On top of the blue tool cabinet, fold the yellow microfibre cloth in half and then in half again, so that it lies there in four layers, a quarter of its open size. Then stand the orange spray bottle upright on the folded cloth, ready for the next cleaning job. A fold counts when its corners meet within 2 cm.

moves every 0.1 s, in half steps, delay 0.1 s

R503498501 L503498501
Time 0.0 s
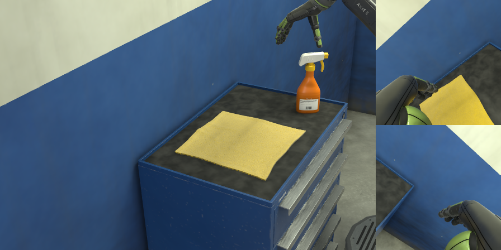C529 R636638701501600500416501554096t515488623i521606624m504606625r487607622l472604602e706602745 L580637617500600501584500446096t515512623i521394624m504394625r487393622l472396602e646632562

hold
L498504496
L490514489e499512494
L483528479503498501500e500524487
L476540474504498500500e498534483
L471554472e497538484
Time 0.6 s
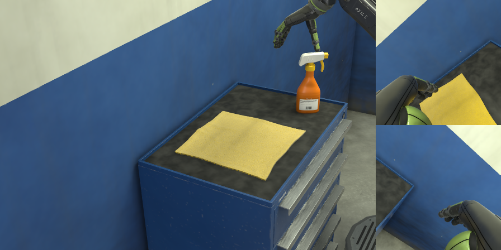C529 R636638701501600500416501554096t515488623i521606624m504606625r487607622l472604602e706602745 L578641615500600502585501447096t515512623i521394624m504394625r487393622l472396602e645635561

L466566472502502499500e497542484
L465576475502504499500e492550484
R504498503 L464586482502506499500e488556486
L465596493502508499500e486558489
L467600505502510499500e482556495
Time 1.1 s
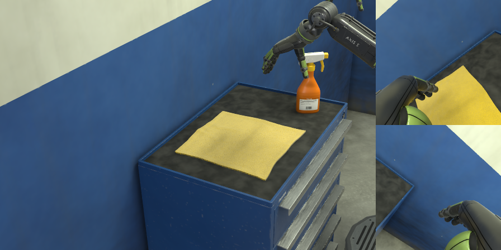C529 R636637701501600500416501554096t515488623i521606624m504606625r487607622l472604602e706602745 L568660608501600505583502445096t515512623i521394624m504394625r487393622l472396602e644647557

L469604518500514500500e478560500
L474602528498516501500e475560503
L479594539499518503500e473550509
L484586546497520504500e474540511
L491578549496520502500
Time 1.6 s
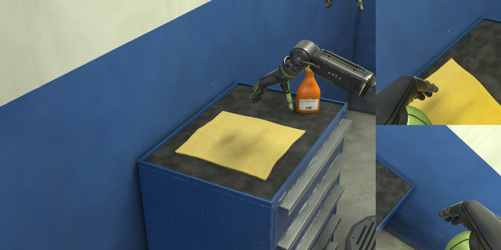C529 R636638701501600500416501554096t515488623i521606624m504606625r487607622l472604602e706602745 L560687613502600505575502434096t515512623i521394624m504394625r487393622l472396602e638662557

L493564550497518504500
L495554545497516504500
L499542538497514504500e484518512
Re497496499 L502530530497510504500e489508510
L503516521499508503500e493504504
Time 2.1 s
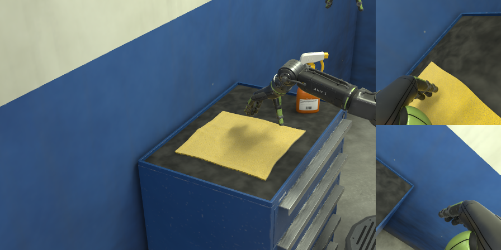C529 R636638701501600500416501554096t515488623i521606624m504606625r487607622l472604602e706602745 L557705625500600502563501423096t515512623i521394624m504394625r487393622l472396602e631671562

L504506509
hold
hold
hold
hold
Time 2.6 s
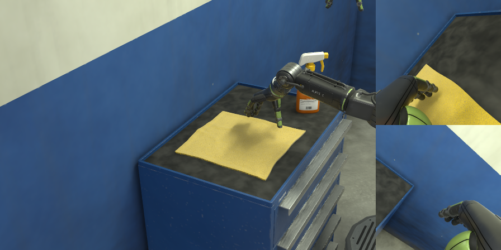C529 R636638701501600500416501554096t515488623i521606624m504606625r487607622l472604602e706602745 L557707628499600502561502420096t515512623i521394624m504394625r487393622l472396602e630671562

hold
hold
L505494502
hold
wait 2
L503508501
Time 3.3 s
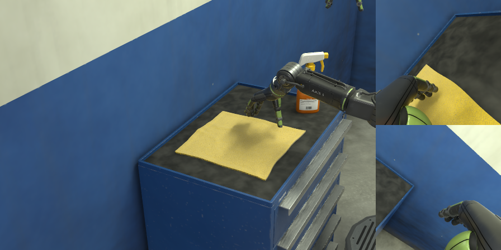C529 R636638701501600500416501554096t515488623i521606624m504606625r487607622l472604602e706602745 L557707628499600502561502421096t515512623i521394624m504394625r487393622l472396602e630671562

L503526501
L503536501
L503530501
L503520501
L503508501
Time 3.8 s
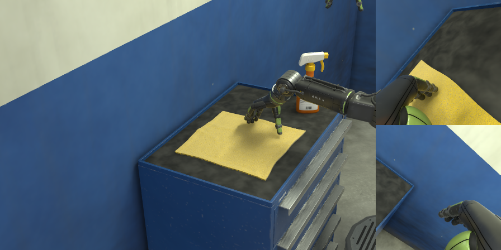C529 R636638701501600500416501554096t515488623i521606624m504606625r487607622l472604602e706602745 L557714628499600502561502421096t515512623i521394624m504394625r487393622l472396602e631671562

L503502501
L503502501
L508502503
L515500508
L524500517
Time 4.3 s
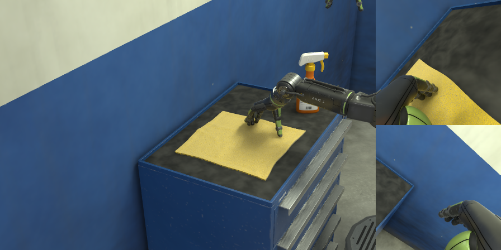C529 R636638701501600500416501554096t515488623i521606624m504606625r487607622l472604602e706602745 L558716628499600502561502421096t515512623i521394624m504394625r487393622l472396602e631671562

L534500523
L542500526
L545502527
L539502525
L529500519
